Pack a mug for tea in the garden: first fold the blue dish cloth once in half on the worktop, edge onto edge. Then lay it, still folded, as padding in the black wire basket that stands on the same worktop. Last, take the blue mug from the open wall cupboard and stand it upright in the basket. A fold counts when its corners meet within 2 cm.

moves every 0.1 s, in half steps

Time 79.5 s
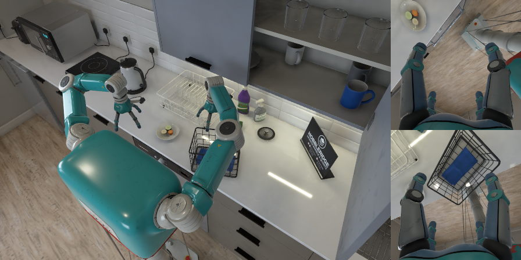C547 R504744489494600503463500407126t500429623i571500624m500572623r428500623e519691416 L406732482500600499578500437126t500573623i573500623m500427623r427500623e343700511

R554454453514512488500t500512500m500488500r511500500
R564446443516516484500t500510500i491500499m500489500r510500500
R571440440518518481500t500506500i490500499m500489500r510500500
R573440441518518481500t500505500i490500500m500489500r511500500
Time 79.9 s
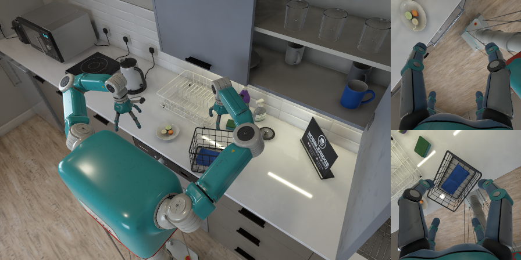C547 R516735480504599513456513411104t500442623i559500624m500559623r441500624e533682401 L406731482500600499578500437126t500573623i573500623m500427623r427500623e343700511

R573440441520516482500t500504500i489500500m500489500r510500500
R574440439520518482500t500505500i488500500m500489500r511500500
R574440439518518481500t500507500i489500500m500489500r511500500
R574440439518518481500t500508500i490500500m500494500r511500500
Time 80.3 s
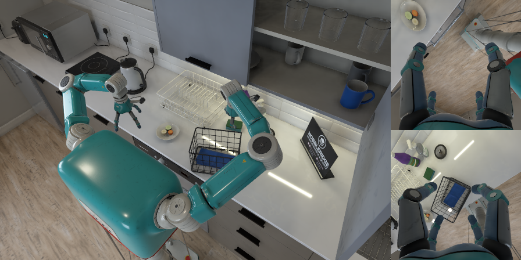C547 R535721467523593527447535423082t500449623i544500623m500544623r455500624e542674382 L406731482500600499578500437126t500573623i573500623m500427623r427500623e343700511

R573440441518518481500t500509500i495500500m500495500r505500500
R573440441518518481500t500508500i496500500m500496500r504500500
R574442439518518481500t500499499i497500499r504500499e511480420
R574442439520518482500t500508498i484500496m500483496r516500496
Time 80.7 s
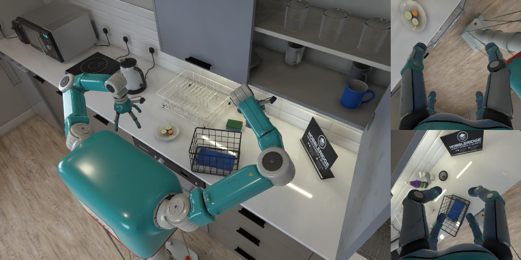C547 R551709455540585536444553436068t500458623i538500623m500539624r462500624e546670364 L406731482500600499578500437126t500573623i573500623m500427623r427500623e343700511

R573440441520516482500t500504500i499500500m500499500r501500500
R573440441518516481500t500510499i490500498m500490497r510500498
R573440441518518481500t500501501i507500502m500507501r493500501
R574442442518518481500i506500501
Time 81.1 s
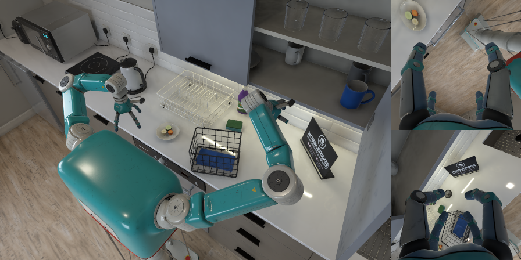C547 R568696443555572541446569452053t500465622i530500622m500530622r470500622e547669349 L406731482500600499578500437126t500573623i573500623m500427623r427500623e343700511

R575440445517518482500
R577438453516516484500
R580434476514512488500e496494484
R580432499511508490500
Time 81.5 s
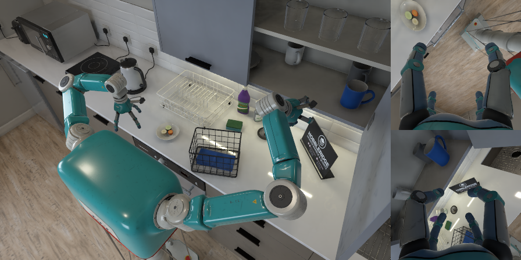C547 R585683434567560543449580467061t500463623i537500623m500537623r463500623e547670340 L406731482500600499578500437126t500573623i573500623m500427623r427500623e343700511

R575432522
R567438533501502498500
R550450530
R533466520
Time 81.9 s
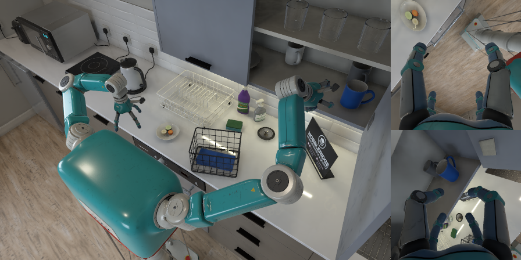C547 R599671440569558542450581470062t500463623i538500623m500537623r463500623e546667351 L406732482500600499578500437126t500573623i573500623m500427623r427500623e343700511

R515482506
hold
hold
hold
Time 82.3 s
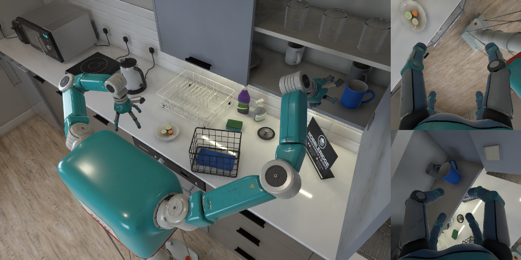C547 R602669441570558543451582470062t500463623i538500623m500537623r463500623e546667353 L406731482500600499578500437126t500573623i573500623m500427623r427500623e343700511

R514510508503500495500
R531522518506498490500
R546534525508498486500
R553538529508498486500
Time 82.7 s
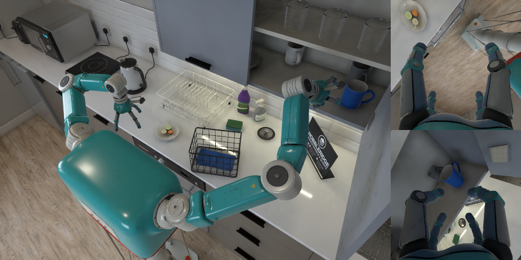C547 R607673444573552545456586473062t500463623i538500623m500537623r463500623e547670355 L406731482500600499578500437126t500573623i573500623m500427623r427500623e343700511

R555540533509496485500
R555540533510496483500
R554540530512496484500
R553538529511496486500
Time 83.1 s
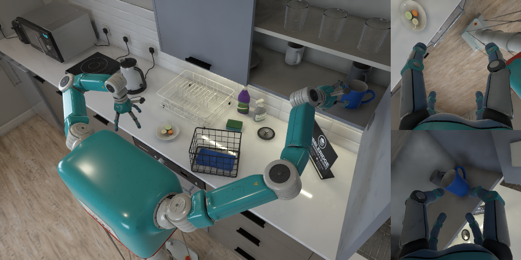C547 R620682452577540550466592478062t500463623i538500623m500537623r463500623e550677359 L406731482500600499578500437126t500573623i573500623m500427623r427500623e343700511

R541530525507498488500
R529520517505498491500
R514506508
R503500499502500497500
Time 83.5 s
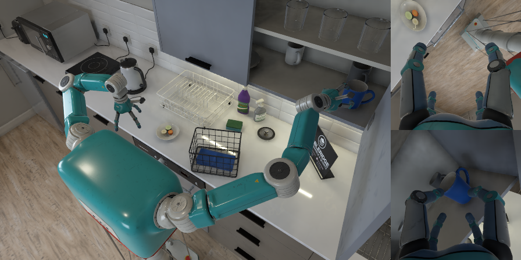C547 R627688456578533553472594481062t500463623i538500623m500537623r463500623e551681364 L406731482500600499578500437126t500573623i573500623m500427623r427500623e343700511

hold
hold
hold
R498496499
R505500503e497496510
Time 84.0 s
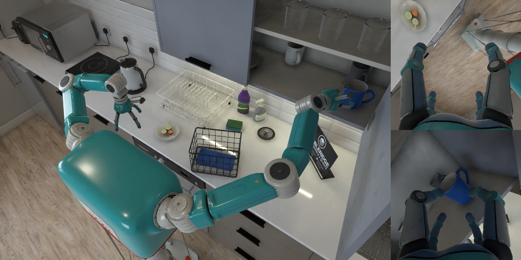C547 R627688456578532553473595482062t500463623i538500623m500537623r463500623e551681363 L406731482500600499578500437126t500573623i573500623m500427623r427500623e343700511

R519506511
R527512521501498498500
R532518524501498498500
R532518521501498498500
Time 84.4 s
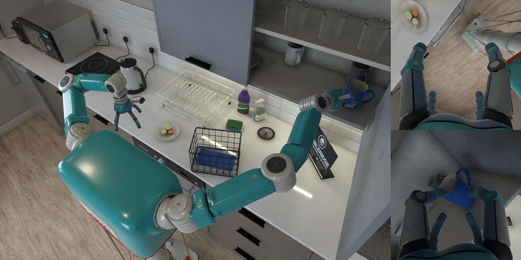C547 R632690460578532554474595482062t500463623i538500623m500537623r463500623e550684371 L406731482500600499578500437126t500573623i573500623m500427623r427500623e343700511

R530516520501498498500
R526512518
R523508516501500498500
R517510510
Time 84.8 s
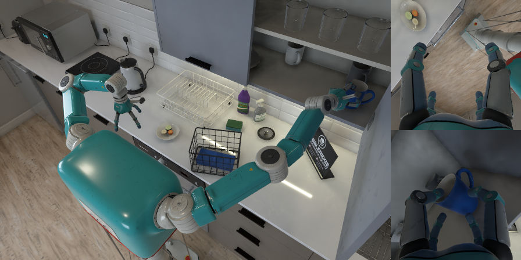C547 R637693464578531555475595482062t500463623i538500623m500537623r463500623e547688382 L406731482500600499578500437126t500573623i573500623m500427623r427500623e343700511

R509512505
R504510500
hold
hold
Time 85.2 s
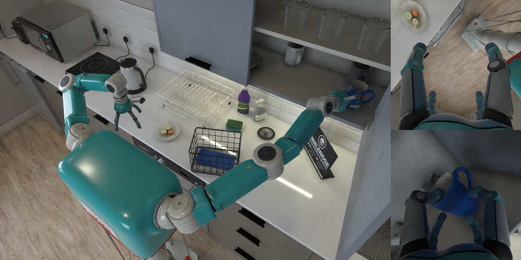C547 R640696465578530555475595483062t500463623i538500623m500537623r463500623e546690386 L406731482500600499578500437126t500573623i573500623m500427623r427500623e343700511

hold
R494500494497500505500
R490504489494500510500
R485502486490500513500
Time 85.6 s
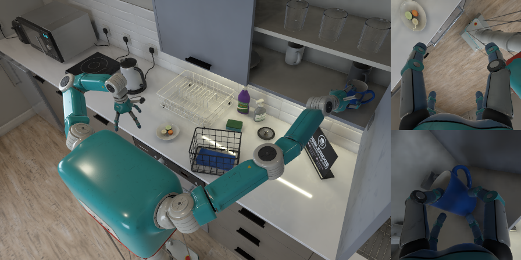C547 R639697465577533554473594481062t500462623i538500623m500537623r463500623e546690385 L406731482500600499578500437126t500573623i573500623m500427623r427500623e343700511

R481500484489500514500
R480498486491500515500
R480500486492500514500t500503499
R482500487490500513500
